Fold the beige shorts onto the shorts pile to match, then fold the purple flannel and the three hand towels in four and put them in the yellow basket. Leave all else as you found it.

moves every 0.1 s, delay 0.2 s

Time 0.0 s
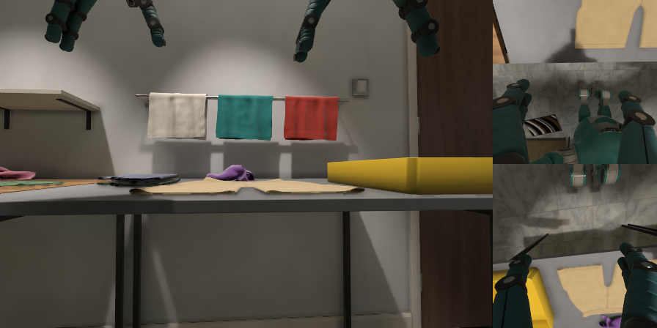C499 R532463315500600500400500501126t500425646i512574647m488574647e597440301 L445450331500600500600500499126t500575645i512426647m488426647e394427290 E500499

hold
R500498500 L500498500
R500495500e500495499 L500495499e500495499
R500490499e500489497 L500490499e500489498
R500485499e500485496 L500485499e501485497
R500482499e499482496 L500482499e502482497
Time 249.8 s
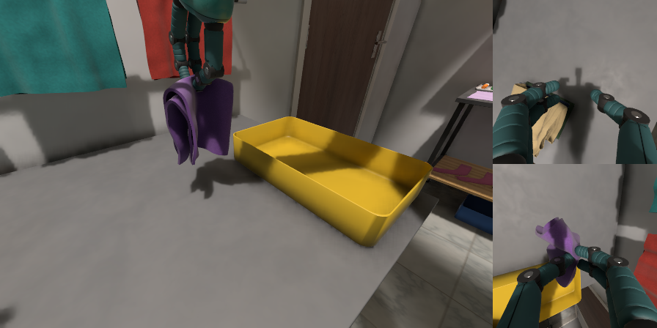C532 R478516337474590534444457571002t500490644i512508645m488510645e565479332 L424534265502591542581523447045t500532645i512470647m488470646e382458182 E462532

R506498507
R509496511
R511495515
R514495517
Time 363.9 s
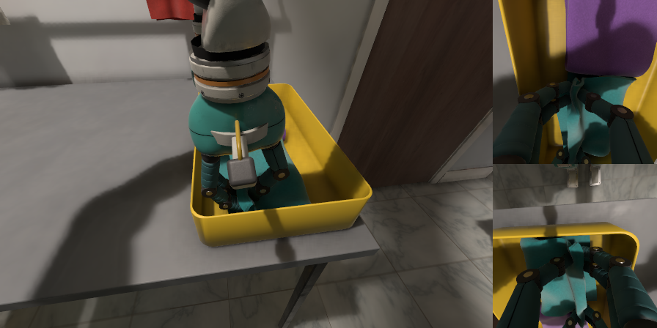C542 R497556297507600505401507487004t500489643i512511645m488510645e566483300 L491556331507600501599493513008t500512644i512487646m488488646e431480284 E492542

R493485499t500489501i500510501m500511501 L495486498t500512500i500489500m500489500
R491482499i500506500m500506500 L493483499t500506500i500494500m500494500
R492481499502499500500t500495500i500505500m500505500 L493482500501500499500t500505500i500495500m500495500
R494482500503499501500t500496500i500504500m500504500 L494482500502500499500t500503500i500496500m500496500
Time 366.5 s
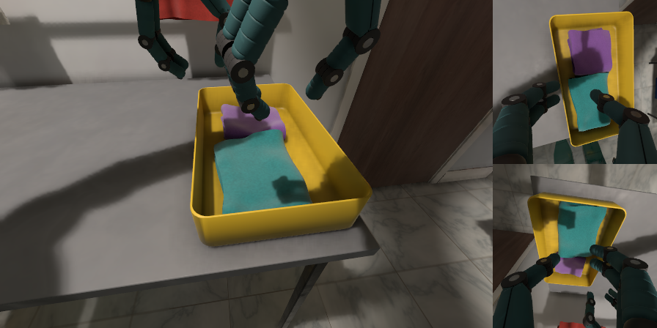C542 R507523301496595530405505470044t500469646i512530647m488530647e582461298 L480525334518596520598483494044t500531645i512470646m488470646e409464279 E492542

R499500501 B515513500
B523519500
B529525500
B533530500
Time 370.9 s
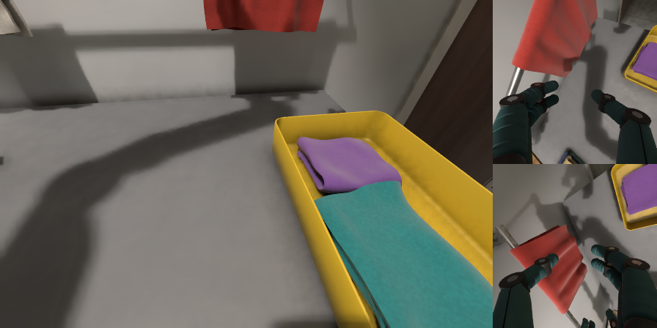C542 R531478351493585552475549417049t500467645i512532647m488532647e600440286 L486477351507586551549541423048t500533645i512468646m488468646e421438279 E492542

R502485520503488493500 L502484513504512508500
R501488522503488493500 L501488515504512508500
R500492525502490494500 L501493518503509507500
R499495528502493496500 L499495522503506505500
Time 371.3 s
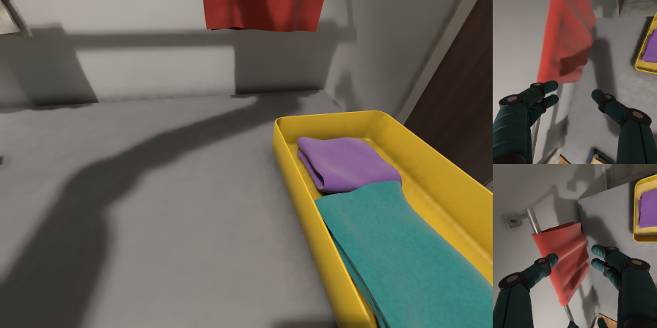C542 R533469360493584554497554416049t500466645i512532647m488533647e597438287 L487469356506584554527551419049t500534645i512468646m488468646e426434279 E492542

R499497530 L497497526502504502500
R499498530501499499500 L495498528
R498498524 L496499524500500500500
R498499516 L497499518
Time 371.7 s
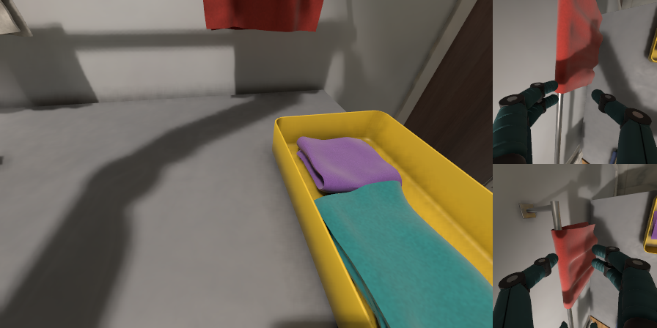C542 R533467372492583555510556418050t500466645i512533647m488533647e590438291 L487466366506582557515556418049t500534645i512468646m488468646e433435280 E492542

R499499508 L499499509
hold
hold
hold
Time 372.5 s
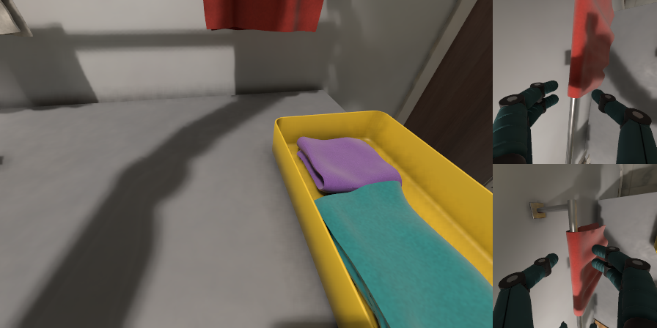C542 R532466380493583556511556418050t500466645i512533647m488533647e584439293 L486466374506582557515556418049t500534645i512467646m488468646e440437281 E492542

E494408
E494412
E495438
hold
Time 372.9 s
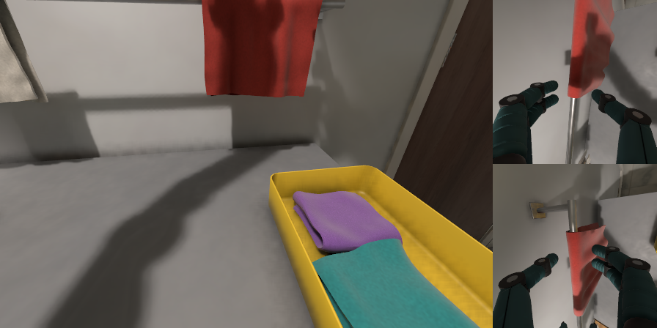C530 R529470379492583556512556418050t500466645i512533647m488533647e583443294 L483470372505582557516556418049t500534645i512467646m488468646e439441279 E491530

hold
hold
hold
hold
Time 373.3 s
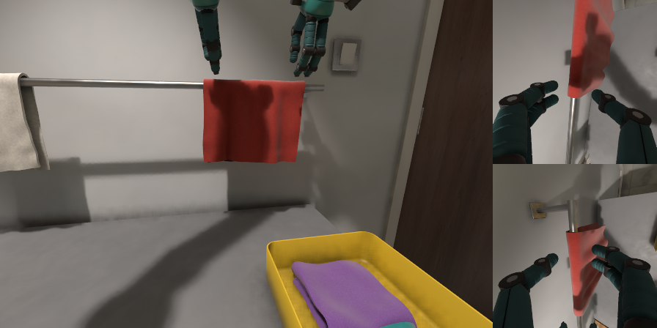C515 R526475379490583555514556418050t500466645i512533647m488533647e581448295 L480475372504582557518556419049t500534645i512467646m488468646e438446278 E490514

hold
R500502502 L500502502
R500505504 L500504505
R499508507 L501506507
R499509509 L501508508
R499510509 L500510509
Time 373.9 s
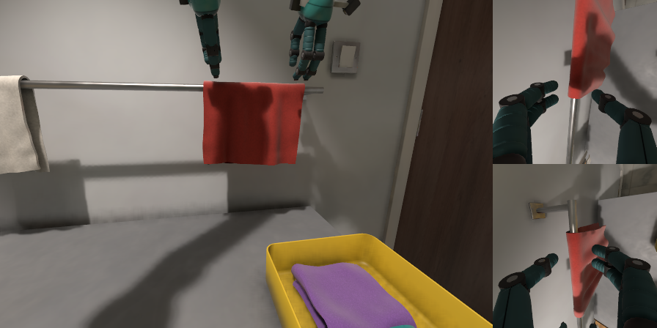C514 R526476380490583555514556418050t500466645i512533647m488533647e581449296 L480476372504582557518556419049t500534645i512467646m488468646e440447278 E490514

R499511509 L501511509
R499512508e495502502 L501512508
R499511507e496502502 L500513507
R499510505 L499513505
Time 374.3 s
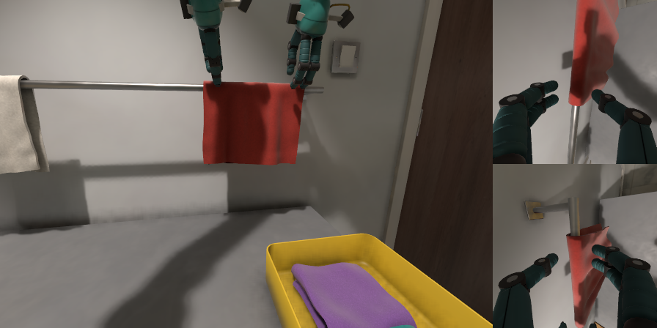C514 R526481384490583555514556418050t500466645i512533647m488533647e579451297 L480480376504582557518555419049t500534645i512467646m488468646e444449279 E490514

R499511503 L500515503
R499509502500500500500 L501514501
R500509501 L500515500
R500508499 L500512499
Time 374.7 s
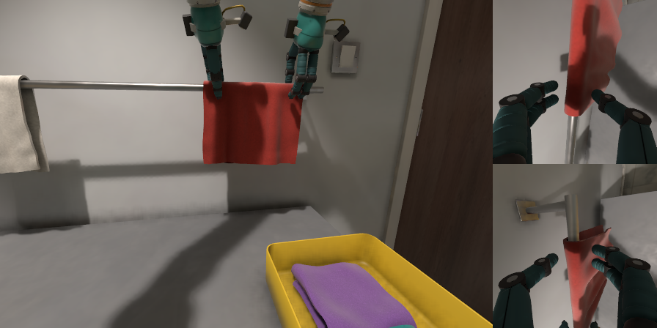C514 R525486387490583555514556418050t500466645i512533647m488533647e578453298 L480486379504582557518556419049t500534645i512467646m488468646e445453280 E490514

R501506497 L501506497
R501503495 L501502494
R501503494 L500501493
hold
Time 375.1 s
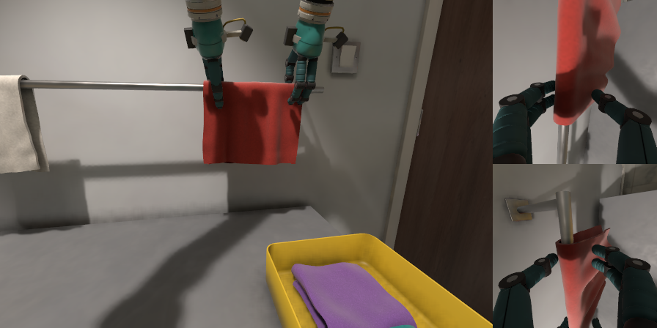C514 R525489386491583555514556418050t500466645i512533647m488533647e579454298 L481491378504582557518556419049t500534645i512467646m488468646e442455280 E490514

hold
Lm500501500
Li500502500
Lm500502500
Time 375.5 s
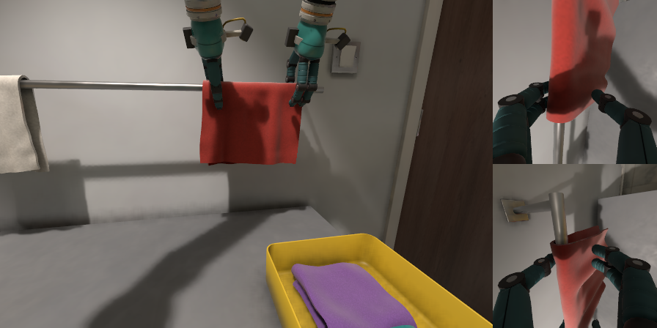C514 R525490385490583555514556418050t500466646i512533647m488533647e580455298 L481491377503582557518556419051t500534645i512466647m488466646e440454280 E490514

Li500503500
hold
Rt500501500
Li500504499m500503500
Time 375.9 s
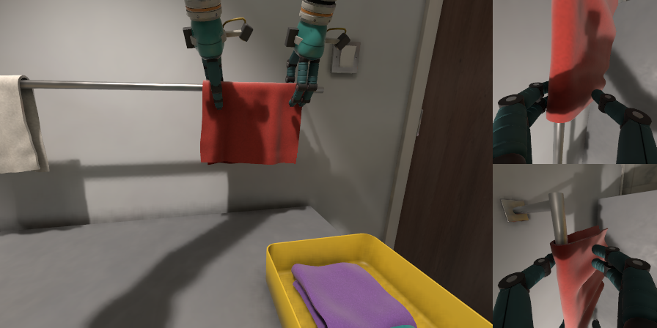C514 R525490385490583555514556418050t500466646i512533647m488533647e580455298 L481491377503582557518556419051t500534645i512465647m488466647e440454280 E490514

hold
hold
hold
hold
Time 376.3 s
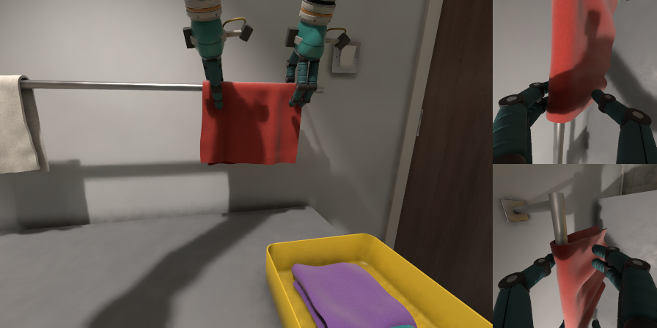C514 R525490385490583555514556418050t500466646i512533647m488533647e580455298 L481491377503582557518556419050t500534645i512466647m488466647e440454280 E490514

hold
Li500504499
hold
hold
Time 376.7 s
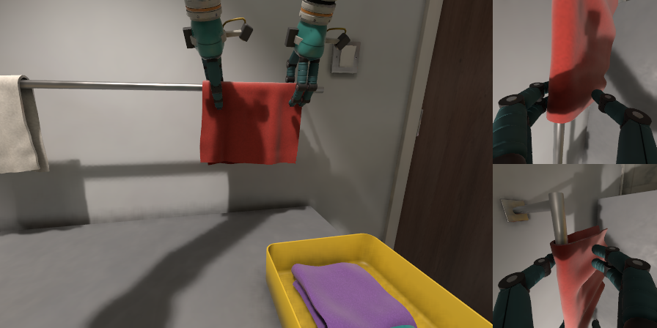C514 R525490385490583555514556418050t500466646i512533647m488533647e580455298 L481491377503582557518556419050t500534645i512466647m488467647e440454280 E490514

R500500498 L501499498
R501499497 L502499497
Rt500502500 L502496497501500500500i500505499
R500498498 L501494497
R500497497 L502492497m500503499
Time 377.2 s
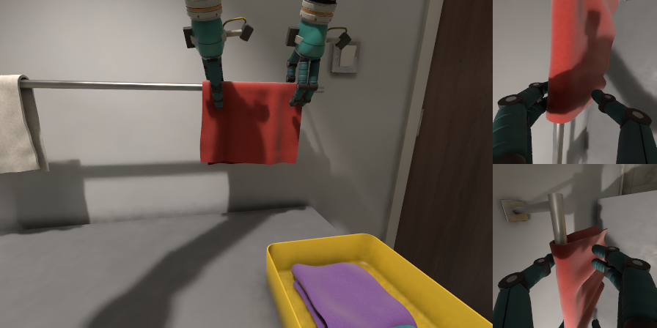C514 R526490384491583555514556418051t500465646i512533647m488533647e581454297 L481491376503582557518556419051t500534645i512466647m488466647e440454280 E490514

R500496497 L502492496m500504499
R500497498t500503499 L502494495i500506500
R500498498 L501495496
L501497497m500505499
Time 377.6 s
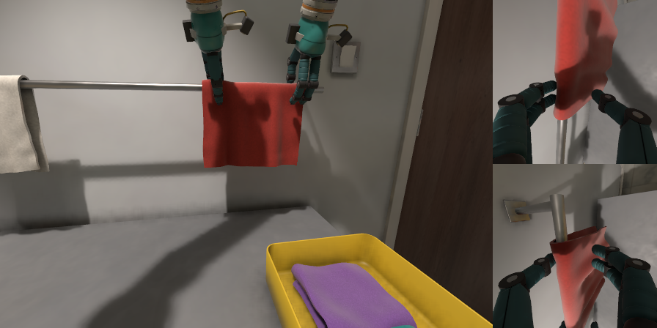C514 R526489384490583555514556418051t500465646i512533647m488533647e581454297 L481488376503582558518556419050t500534645i512467646m488466647e439453280 E490514

hold
Lm500505499
hold
Rt500504499 Li500504499m500505499
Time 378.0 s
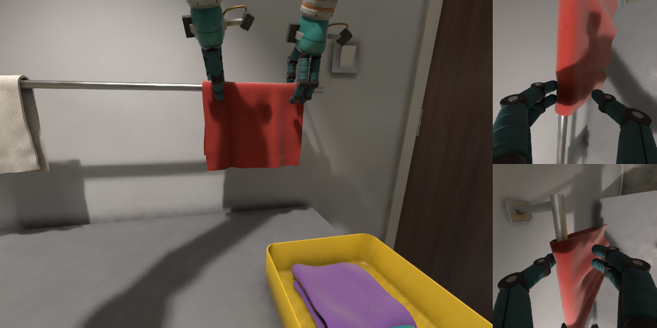C514 R526488384490583555514556418051t500465645i512533647m488533647e581454297 L481487375503582558518556419050t500534645i512468647m488466647e439452280 E490514

hold
Lm500506499
hold
Rt500504500 Li500503499
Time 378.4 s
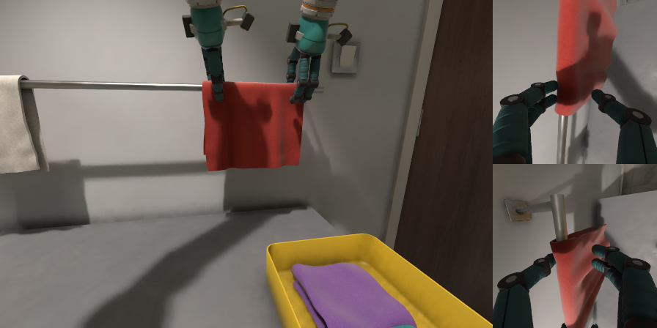C514 R526488384490583555514556418050t500465645i512533647m488533647e581454297 L481487375503582558518556419049t500534645i512468647m488466646e439452279 E490514

hold
hold
Li500502500
Lm500506500
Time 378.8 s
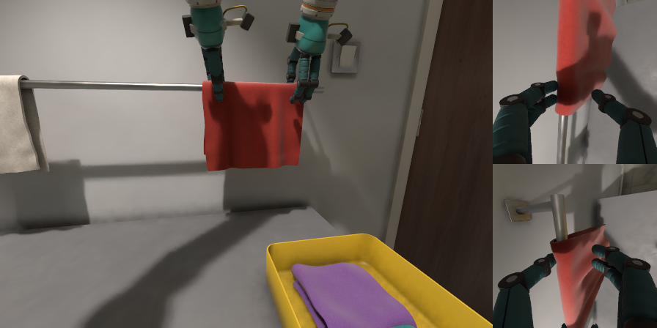C514 R526488384490583555514556418050t500466645i512533647m488533647e581454297 L481487375503582558518556419049t500534645i512468646m488467646e438452280 E490514

hold
Li500502500
hold
Li500501500
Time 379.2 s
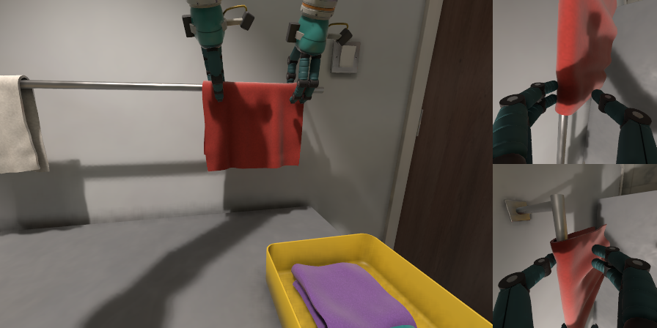C514 R526488384490583555514556418050t500466646i512533647m488533647e581454297 L481487375503582558518556419049t500534645i512468646m488467647e438452280 E490514

Lm500506499
hold
hold
hold
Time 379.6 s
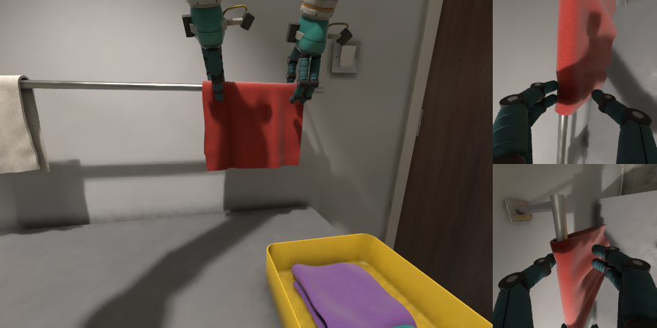C514 R526488384490583555514556418050t500466646i512533647m488533647e581454297 L481487375503581558518556419049t500534645i512468647m488467647e438452280 E490514

Li500501500
hold
Rt500505499
Li500501500
Li500501500
Li500501500
Li500500499m500506498
Li500500499
Li500499500
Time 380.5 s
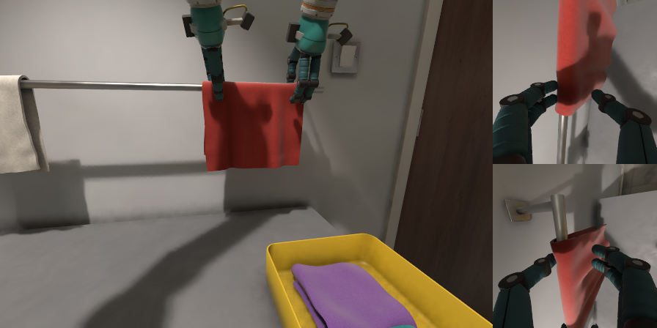C514 R526488384490583555514556418050t500466645i512533647m488533647e581454297 L481487375503581558518556419049t500534645i512468647m488467647e438452280 E490514

Li500500501m500506499
hold
hold
hold
Lm500506500
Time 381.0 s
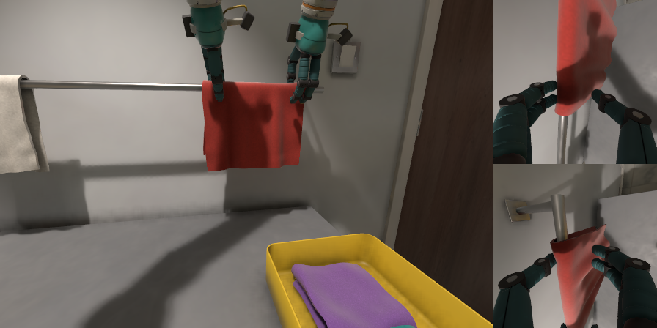C514 R526488384490583555514556418050t500466645i512533647m488533647e581454297 L481487375503582558518556419050t500534645i512467647m488467646e438452280 E490514

hold
Li500501499
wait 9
Rt500504500 Lm500505499
Li500500501
hold
hold
Rt500504499
hold
hold
Li500501499
hold
hold
hold
hold
hold
Lm500505500
hold
Rt500503499i500497500m500497500 Lt500497500i500503500m500503500
R500499501t500504500i500498500 L500501501i500502500
R499498502t500501500i500498500 L499500502499500500500t500498500m500501500
R498497503t500500501i500495500m500495500 L499499502t500495500i500505500
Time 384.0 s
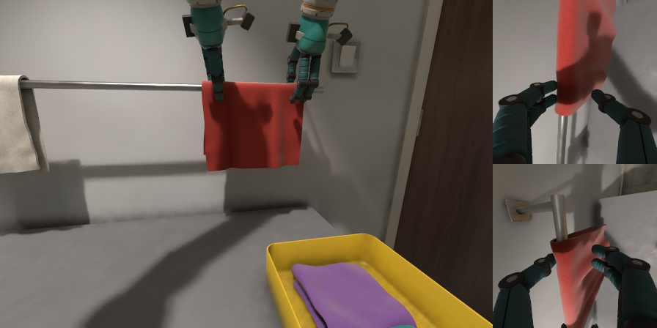C514 R526488384490583555514556418049t500466645i512532647m488532647e581454297 L481487375503582558518556419048t500533645i512467646m488467647e438452280 E490514

R499497503t500503500i500497500m500498500 L499498502
R499497503m500498500 L499497503t500495500
R499498504t500509500i500495500m500495500 L499498503t500495500i500507500
R500498504t500511500i500495500 L499498503t500495500i500505500
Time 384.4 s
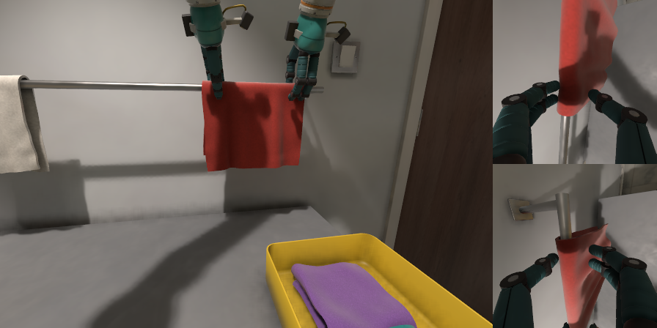C514 R525487385490583555514556418044t500468646i512528647m488528647e579453298 L481486376503582557518556419042t500528645i512471646m488467647e440452280 E490514

R500498503t500512500i500492500m500492500 L499498504t500495500i500507500
R499498502t500506500i500495500m500495500 Lt500495500
Rt500506500i500495500m500495500 L500501501t500495500i500505500
R500500501i500495500m500495500 L499501501t500496500i500505500
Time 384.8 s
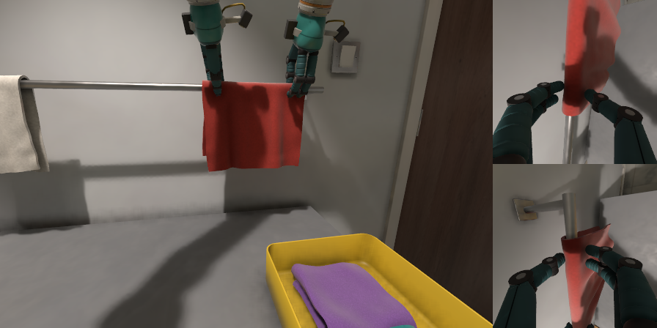C514 R525486386490583555514556418029t500478646i512524647m488524647e578453298 L480485377503582557518556419034t500523645i512476646m488467647e443452280 E490514

R500499501t500502499i500499500m500499500 L499501501t500497500i500505500
Rt500506498i500496499m500496499 Lt500499500i500501500m500502500
R500500501t500510497i500493498m500493498 Lt500496499i500504499m500505499
Rt500512496i500491497m500491497 Lt500492497i500507497m500508498
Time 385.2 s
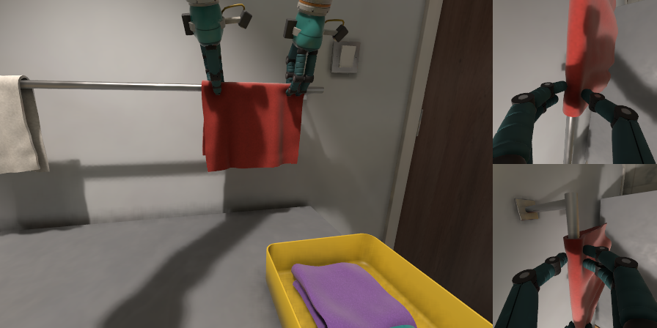C514 R525485387490583555514556418021t500481646i512519647m488520647e577453298 L480485378503582557518556419027t500518645i512481647m488467647e443452280 E490514

Lt500490496i500508497m500509498
Lt500492497i500508497
hold
R500500500 Lt500493498i500509498
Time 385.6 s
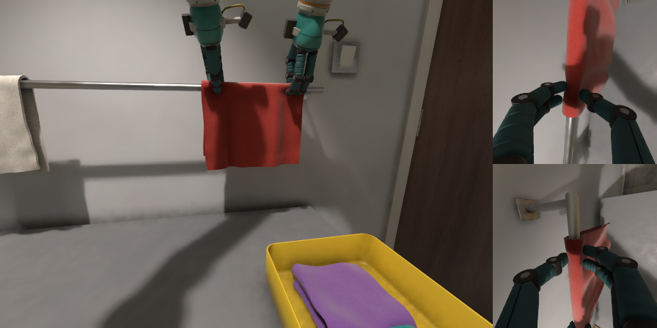C514 R525485387490583555514556418018t500483646i512518647m488519647e577453298 L480486378503582557518556419019t500514644i512481646m488475645e443452280 E490514

hold
R500499499 L499499500m500502500
R500498499 L499499499t500492497i500510497
R500497498 L500498499
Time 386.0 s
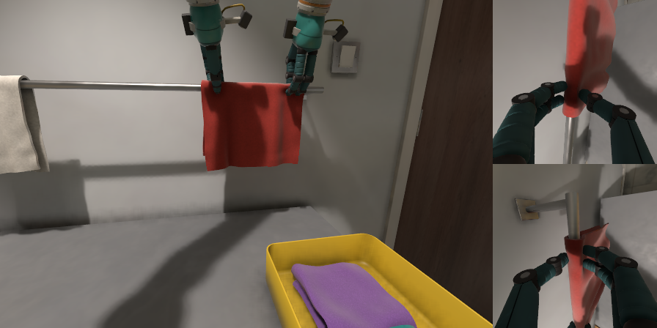C514 R525485387490583555514556418018t500483646i512518646m488519647e577453298 L480486378503582557518556419018t500514644i512481647m488477645e443452280 E490514

R500497498 L500497498
R501496497 L500497497m500501500
R501496497 L499497498t500494498i500508498m500502500
R500498498 L500497498t500495499
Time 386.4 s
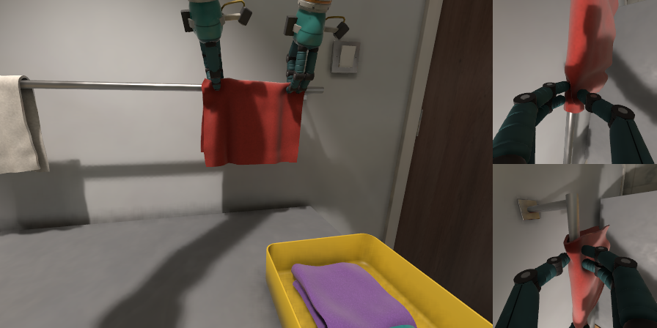C514 R525484386491583555514556418016t500485645i512517646m488518646e577453298 L480484377503582557518556419013t500512644i512484646m488479645e442451280 E490514

R500496498t500504499i500496499m500496499 L500496497
R501494497 L500494496t500496499i500505499m500502500
R501493496 L500493495t500496499i500506499m500503500
R501494495t500504499m500496500 L500493495
